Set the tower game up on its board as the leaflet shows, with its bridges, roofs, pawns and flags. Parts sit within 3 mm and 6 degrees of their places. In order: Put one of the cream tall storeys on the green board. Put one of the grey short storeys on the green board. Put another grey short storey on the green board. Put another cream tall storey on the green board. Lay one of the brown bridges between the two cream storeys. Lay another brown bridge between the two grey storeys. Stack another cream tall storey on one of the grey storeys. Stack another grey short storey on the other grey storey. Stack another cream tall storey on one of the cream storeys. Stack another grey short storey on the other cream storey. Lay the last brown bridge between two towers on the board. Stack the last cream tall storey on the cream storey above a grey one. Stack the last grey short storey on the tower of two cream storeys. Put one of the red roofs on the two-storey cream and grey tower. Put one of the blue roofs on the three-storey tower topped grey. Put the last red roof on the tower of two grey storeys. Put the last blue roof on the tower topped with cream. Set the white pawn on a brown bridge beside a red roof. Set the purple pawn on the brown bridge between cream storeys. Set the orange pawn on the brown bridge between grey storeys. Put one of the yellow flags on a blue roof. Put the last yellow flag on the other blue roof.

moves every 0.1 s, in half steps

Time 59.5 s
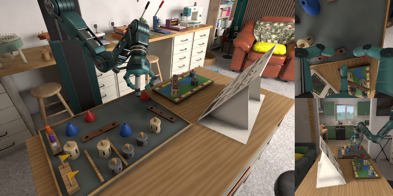C534 R484587391500600500507500600048t500468636i528516637m472516636e443570438

R406500412500526502500
R406504412500526500500
R406508412498524500500
R408510412498524500500
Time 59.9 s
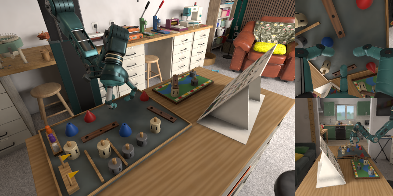C534 R464588372500600500525500597048t500468636i528516637m472516636e434571427

R416514422500522502500
R431516435500518502500
R456516458498512500500
R477514477498508500500
